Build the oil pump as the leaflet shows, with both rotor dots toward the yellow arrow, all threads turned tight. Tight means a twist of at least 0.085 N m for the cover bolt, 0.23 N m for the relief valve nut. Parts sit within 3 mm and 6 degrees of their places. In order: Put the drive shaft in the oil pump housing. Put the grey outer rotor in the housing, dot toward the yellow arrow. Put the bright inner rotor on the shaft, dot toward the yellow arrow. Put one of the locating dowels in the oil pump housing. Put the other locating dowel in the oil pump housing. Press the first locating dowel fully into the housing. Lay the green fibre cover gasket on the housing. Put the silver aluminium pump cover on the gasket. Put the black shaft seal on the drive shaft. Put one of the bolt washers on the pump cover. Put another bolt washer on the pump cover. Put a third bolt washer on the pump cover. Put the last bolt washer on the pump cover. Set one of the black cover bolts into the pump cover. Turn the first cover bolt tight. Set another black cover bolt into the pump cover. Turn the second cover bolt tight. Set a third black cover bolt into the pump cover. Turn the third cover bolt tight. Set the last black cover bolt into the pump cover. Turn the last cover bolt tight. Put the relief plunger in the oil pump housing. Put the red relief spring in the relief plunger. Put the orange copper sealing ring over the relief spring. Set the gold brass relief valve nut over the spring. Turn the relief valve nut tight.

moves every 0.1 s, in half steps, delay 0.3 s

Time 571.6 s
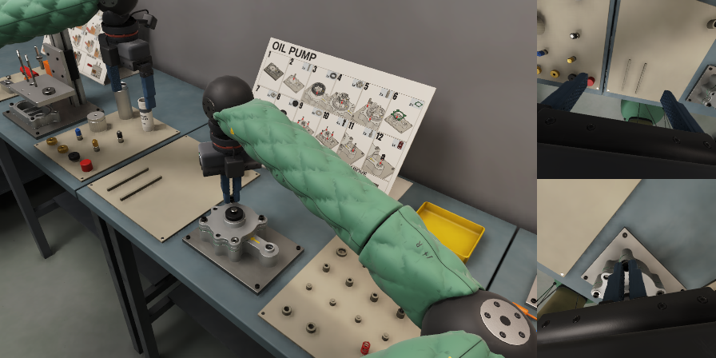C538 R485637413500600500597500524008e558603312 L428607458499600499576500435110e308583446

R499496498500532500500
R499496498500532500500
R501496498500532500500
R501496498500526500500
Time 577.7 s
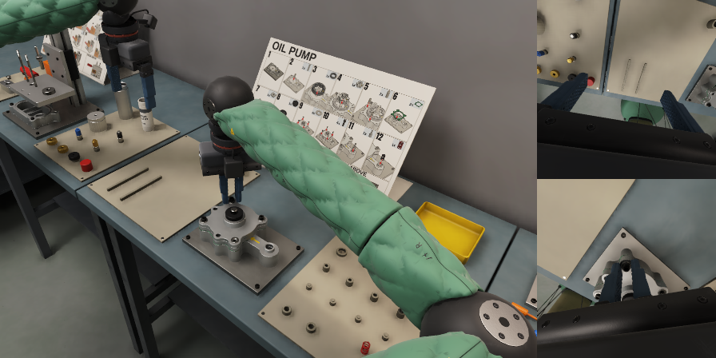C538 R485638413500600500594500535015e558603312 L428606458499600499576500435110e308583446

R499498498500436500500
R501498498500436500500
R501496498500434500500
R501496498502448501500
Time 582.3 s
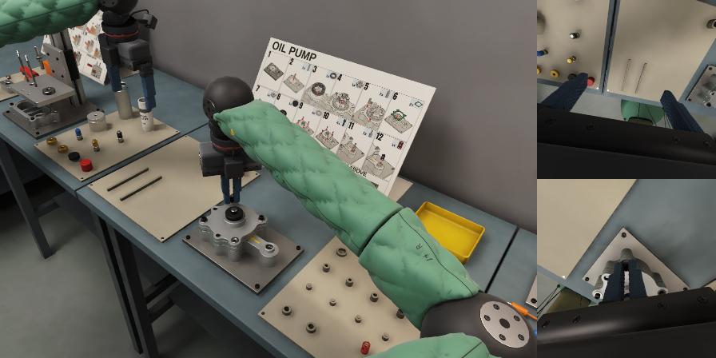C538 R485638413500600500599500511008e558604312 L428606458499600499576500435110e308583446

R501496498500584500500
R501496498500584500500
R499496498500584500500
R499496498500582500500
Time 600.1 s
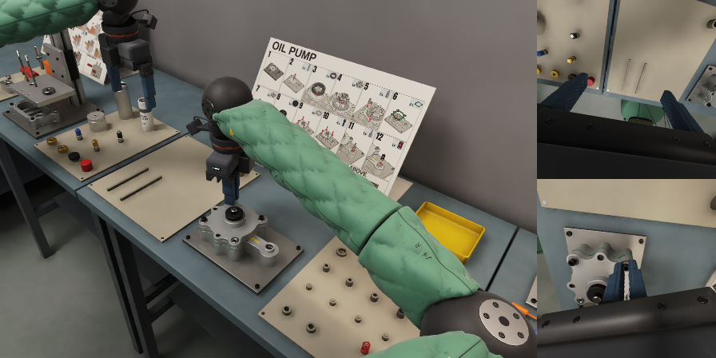C538 R484638413500600500535500594008e557603312 L428606458499600499576500435110e308583446

R499496498500584500500
R499496498500582500500
R499496498500582500500
R499496498500584500500
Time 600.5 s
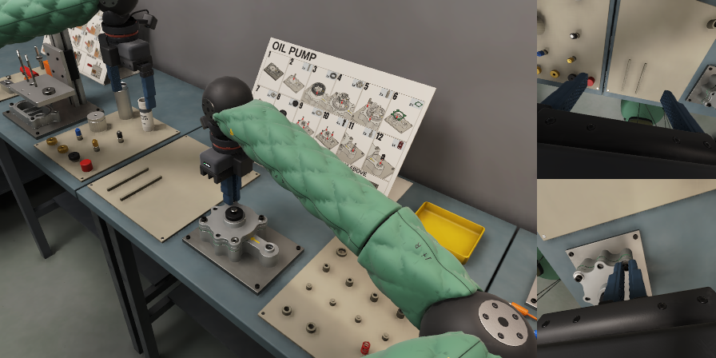C538 R484638413500600500577500564008e557604312 L428607458499600499576500435110e308583446

R499496498500584500500
R501496498500582500500
R501496498500582500500
R501496498500584500500
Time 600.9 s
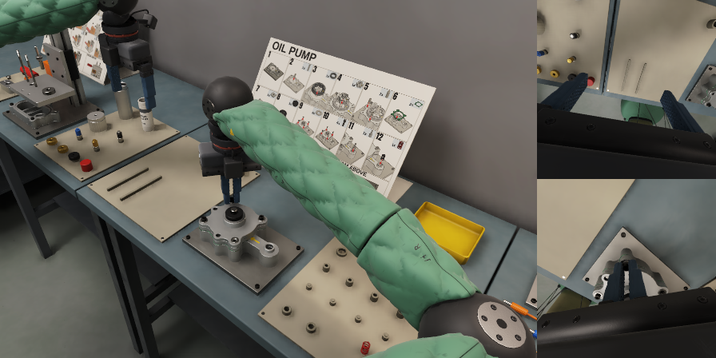C538 R485638413500600500600500509008e557605312 L428606458499600499576500435110e308583446

R499496498500584500500
R499496498500584500500
R499496498500582500500
R499496498500584500500
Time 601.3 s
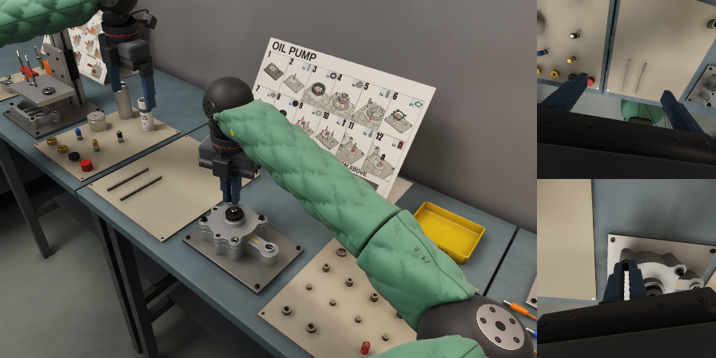C538 R485638412500600499588500452008e557606312 L428606458499600499576500435110e308583446

R501496498500584500500
R501496498500584500500
R501496498500584500500
R501496498500584500500
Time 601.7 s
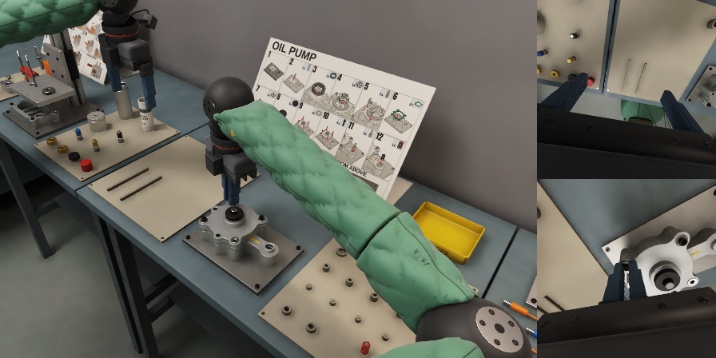C538 R485638412500600500546500411008e557606312 L428606458499600499576500435110e308583446

R501496498500584500500
R501496498500566500500
R501496498500534500500
hold
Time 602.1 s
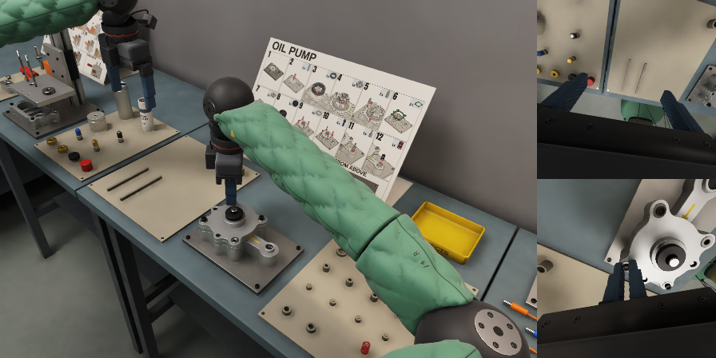C538 R484638411499600500488500401008e557608312 L428606458499600499576500435110e308583446

hold
hold
R501498498500500500507
hold
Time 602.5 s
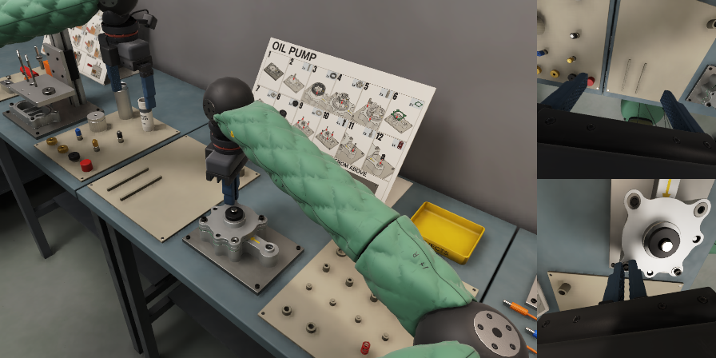C538 R484638411499600500466500406008e557608312 L428606458499600499576500435110e308583446

hold
hold
R499496496
hold
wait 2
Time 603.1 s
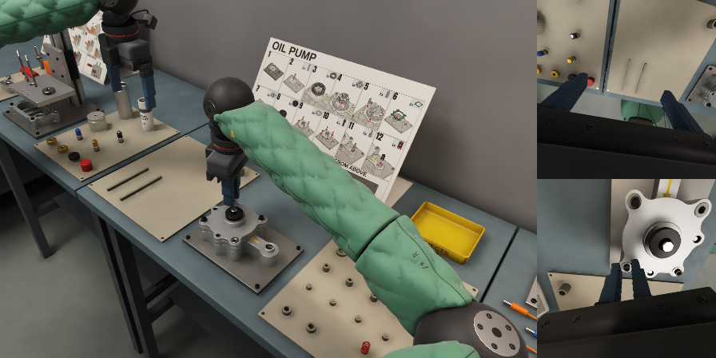C538 R484638411499600500466500406015e557608312 L428607458499600499576500435110e308583446

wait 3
R501498498500486500500
R501498498500462500500
R501496498500444500500
R499496498502436501500
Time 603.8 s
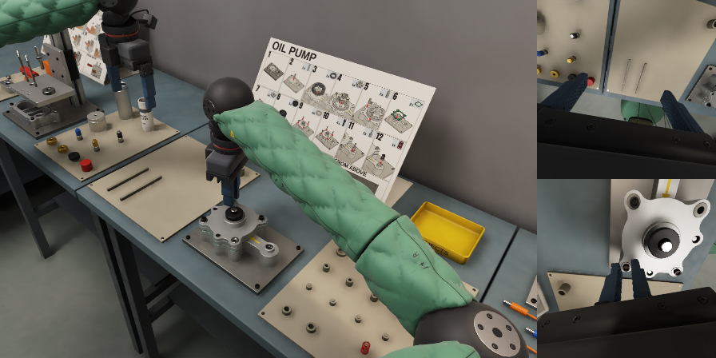C538 R484638411499600500469499405015e557608312 L428606458499600499576500435110e308583446

R499496498502434501500
R501496496500434500500
R501496498500436500500
R501496498500434500500
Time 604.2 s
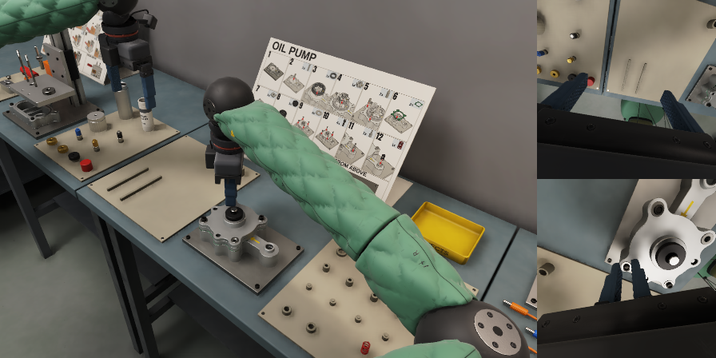C538 R484638411499600500512500401015e557607312 L428606458499600499576500435110e308583446

R499498498502436501500
R501498498502434501500
R501498498500436500500
R501496498500434500500
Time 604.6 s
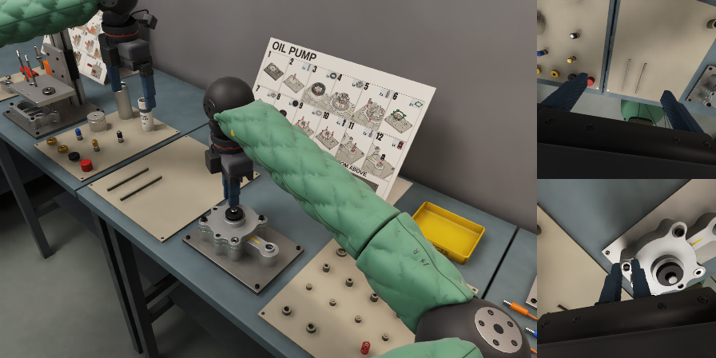C538 R485638412500600499555500416015e557606312 L428606458499600499576500435110e308583446

R499496496500436500500
R501498496502436501500
R501498496502436501500
R501498498500436500500
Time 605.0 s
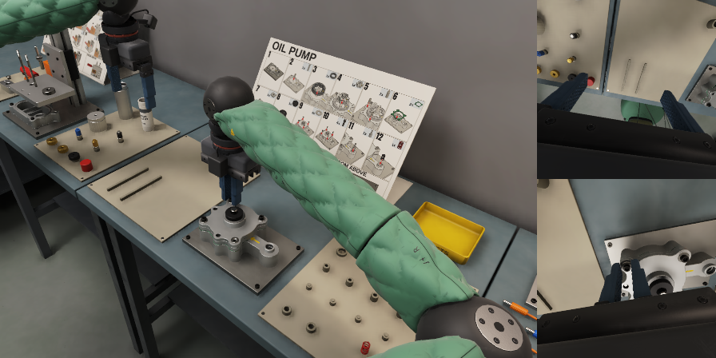C538 R485638412500600499586500450015e557606312 L428606458499600499576500435110e308583446

R499496498500436500500
R499496498500436500500
R501496496500436500500
R501498498500434500500
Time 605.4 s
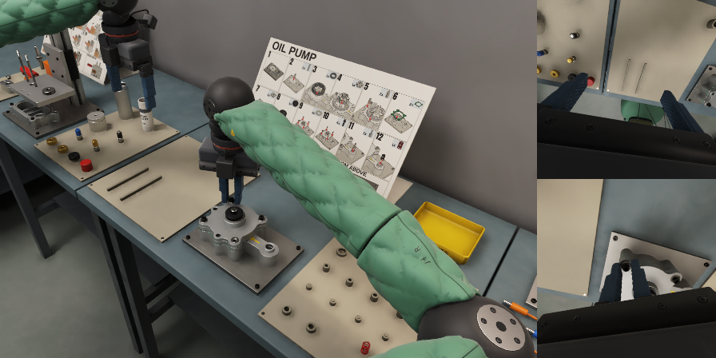C538 R485638413500600500600500494015e557605312 L428606458499600499576500435110e308583446

R501498498502436501500
R499496498502436501500
R501496496500434500500
R501496498500436500500
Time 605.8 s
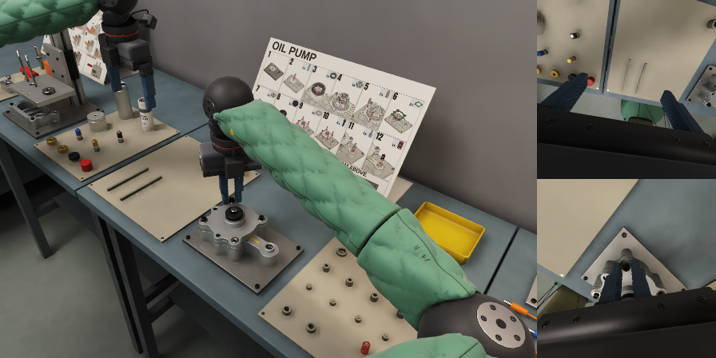C538 R485638413500600500592500539015e557604312 L428606458499600499576500435110e308583446

R501496498500436500500
R499496498500434500500
R499498496500436500500
R499498498502450501500
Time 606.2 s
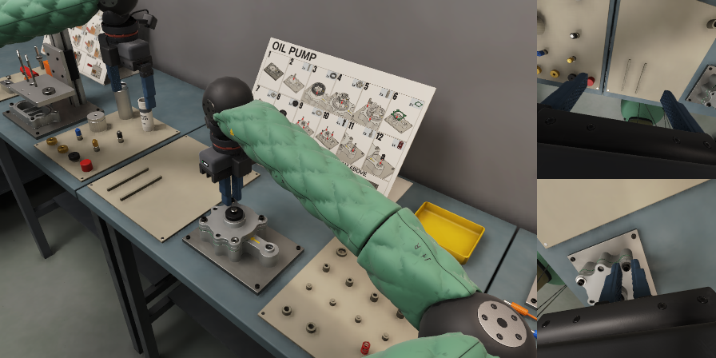C538 R484638413500600500564500577015e557604312 L428606458499600499576500435110e308583446

R501496498502474501500
hold
hold
hold
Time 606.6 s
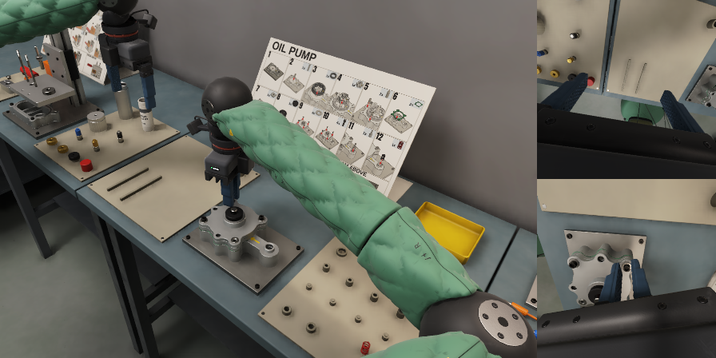C538 R484638413500600500534500594015e557603312 L428606458499600499576500435110e308583446

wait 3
R501498498500500500495
hold
hold
R501498496500500500497
R499498496
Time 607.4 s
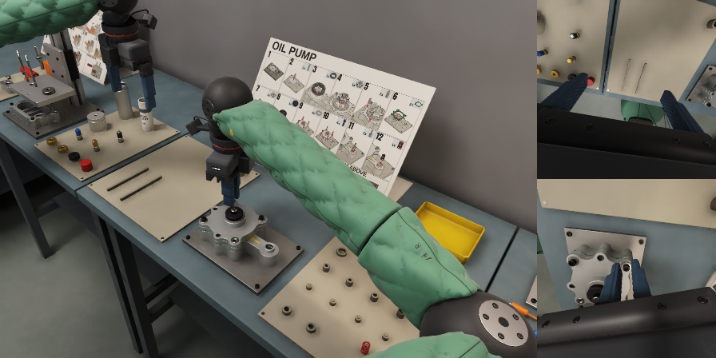C538 R484638413500600500534500594011e557603312 L428606458499600499576500435110e308583446

R501498498500500500497
hold
hold
hold
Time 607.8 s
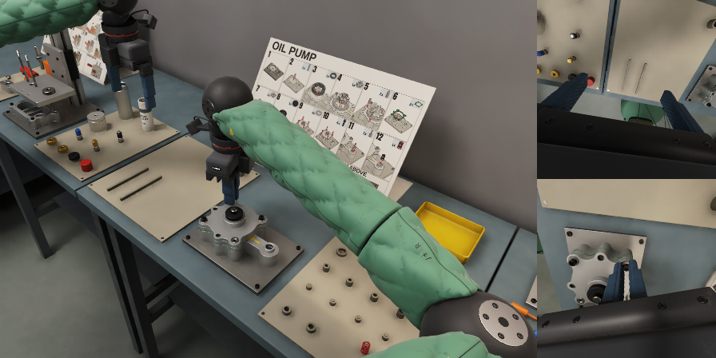C538 R484638413500600500534500594008e557603312 L428606458499600499576500435110e308583446

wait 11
R499496496
hold
hold
hold
R499496498500518500500
R499496498500550500500
R499496498500576500500
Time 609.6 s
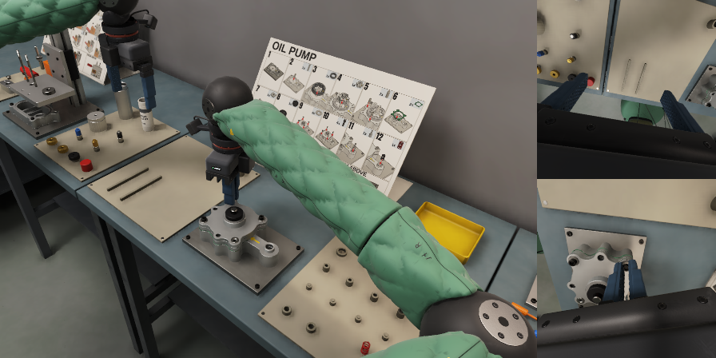C538 R484638413500600500534500594008e557603312 L428607458499600499576500435110e308583446

R499496496500584500500
R501496496500582500500
R501496496500582500500
R501496498500584500500
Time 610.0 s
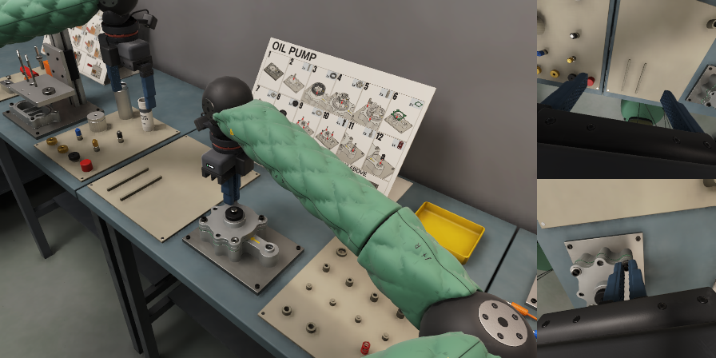C538 R484638413500600500567500574008e557604312 L428606458499600499576500435110e308583446

R501496498500584500500
R501496498500584500500
R501496498500572500500
R501496498500550500500
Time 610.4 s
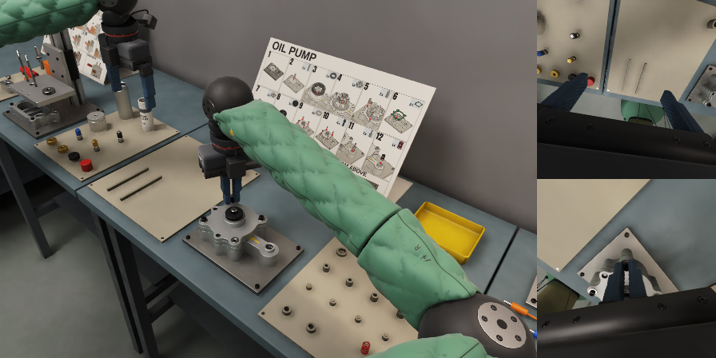C538 R485638413500600500597500525008e557605312 L428606458499600499576500435110e308583446

R501498496500536500500
R501498498500492500500
R501498498500480500500
hold
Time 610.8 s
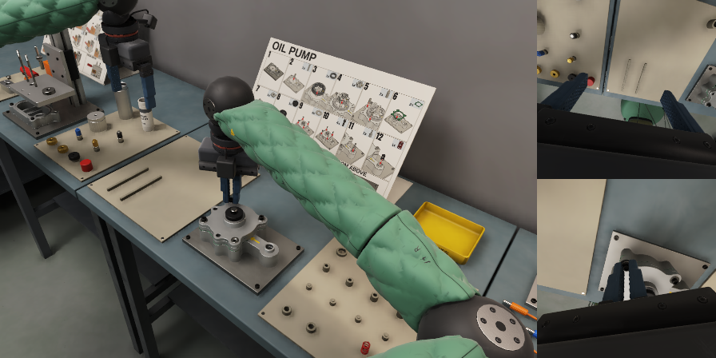C538 R485638413500600500598500480009e557605312 L428606458499600499576500435110e308583446

hold
hold
R501498498500500500507
hold
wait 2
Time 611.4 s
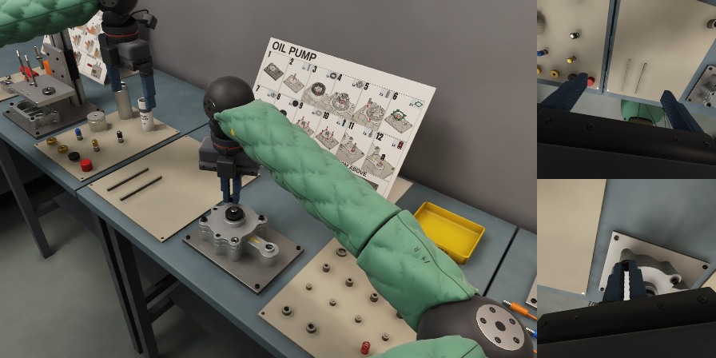C538 R485638413500600500599500486009e557605312 L428606458499600499576500435110e308583446

hold
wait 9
R499496496500494500500
R499496496500472500500
R501496498500448500500
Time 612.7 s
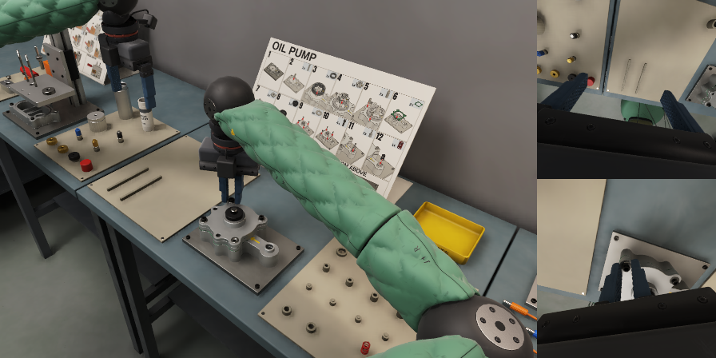C538 R485638413500600500599500486016e557605312 L428606458499600499576500435110e308583446

R501498498502436501500
R499498496502434501500
R499496496500436500500
R501496498500436500500
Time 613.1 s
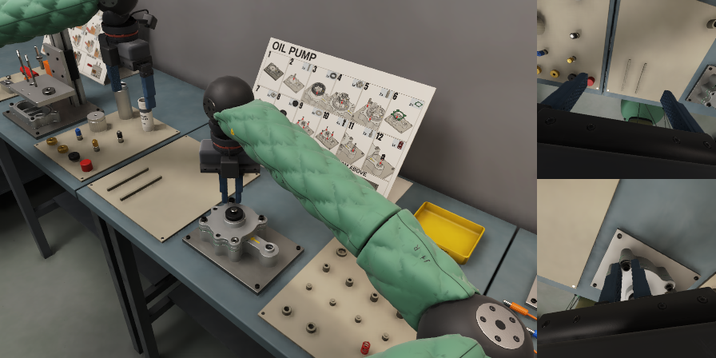C538 R485638413500600500599500517016e557605312 L428606458499600499576500435110e308583446

R501496498500436500500
R501498496500434500500
R501496496500442500500
R501496498500464500500
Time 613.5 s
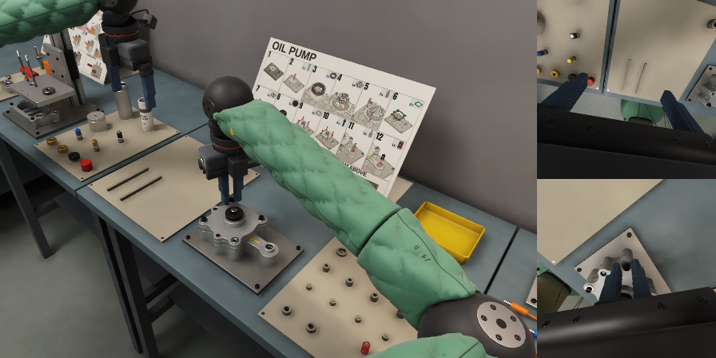C538 R484638413500600499581500559016e557604312 L428606458499600499576500435110e308583446

R499498498502486501500
R499498498
R501496498
hold
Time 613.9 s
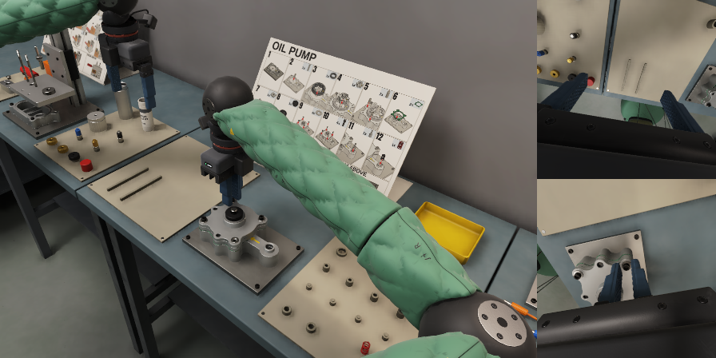C538 R484638413500600500561500579016e557604312 L428606458499600499576500435110e308583446

hold
hold
R501498498500500500495
hold
R499498498500500500497
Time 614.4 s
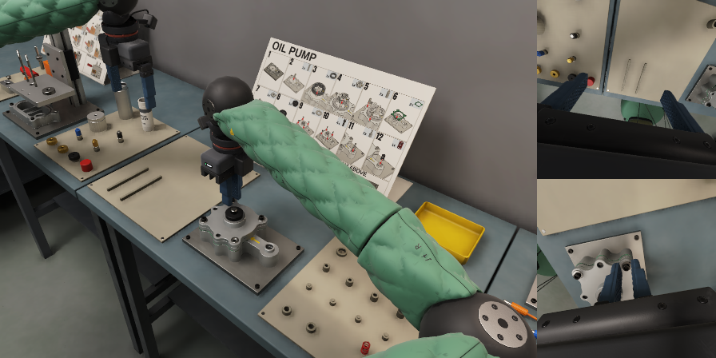C538 R484638413500600500561500579016e557604312 L428606458499600499576500435110e308583446

R499496498
hold
hold
R501496498500500500497
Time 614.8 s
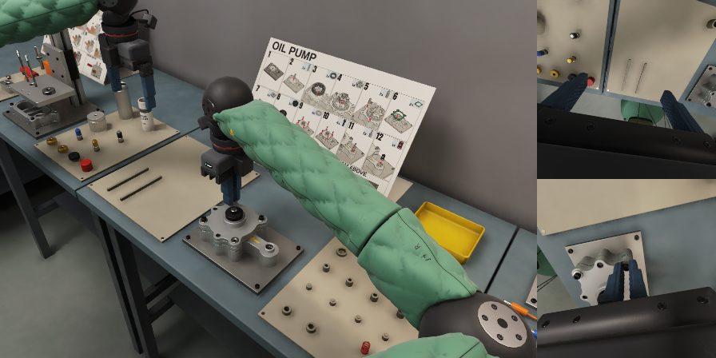C538 R484638413500600500561500579009e557604312 L428606458499600499576500435110e308583446

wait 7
R499496498
hold
hold
hold
hold
hold
R499496496500502500500
R499496496500510500500
R501496498500520500500
R501496498500522500500
R501496498500518500500
R501496498502512501500
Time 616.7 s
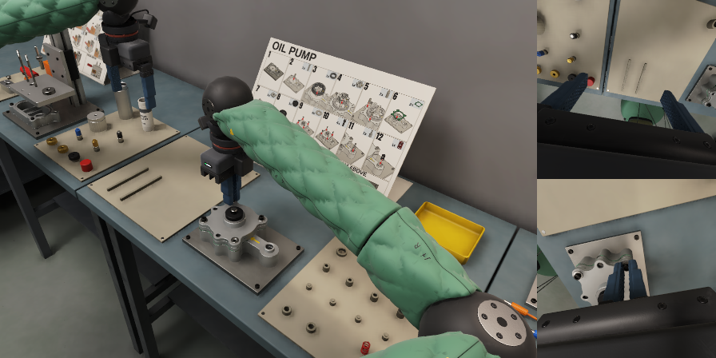C538 R484638413500600499564500576009e557604312 L428607458499600499576500435110e308583446

R501496498502508501500
R501496496500508500500
R501496496500508500500
R501496498500508500500
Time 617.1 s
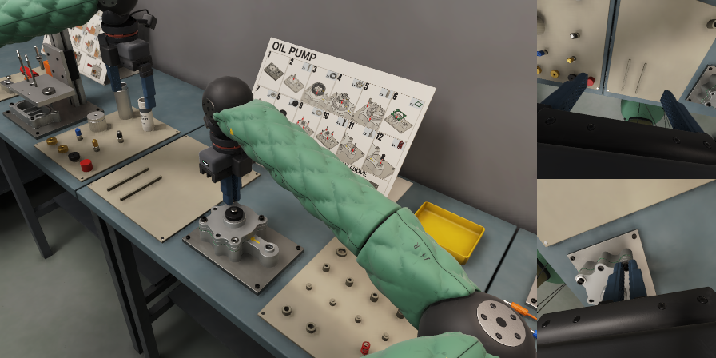C538 R484638413500600500573500569009e557604312 L428606458499600499576500435110e308583446

R501496498500508500500
R501496498500508500500
R501498498500498500500
hold
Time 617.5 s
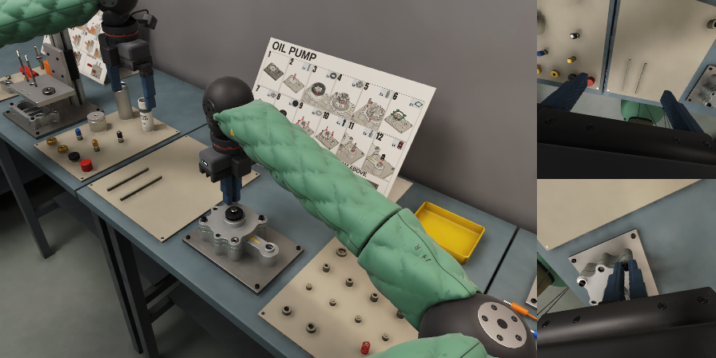C538 R484638413500600500576500565009e557604312 L428606458499600499576500435110e308583446

hold
hold
hold
R501498498500500500507
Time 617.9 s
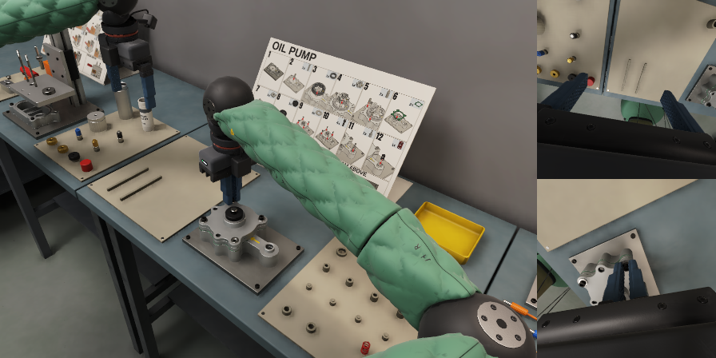C538 R484638413500600499576501565009e557604312 L428606458499600499576500435110e308583446

hold
hold
hold
hold
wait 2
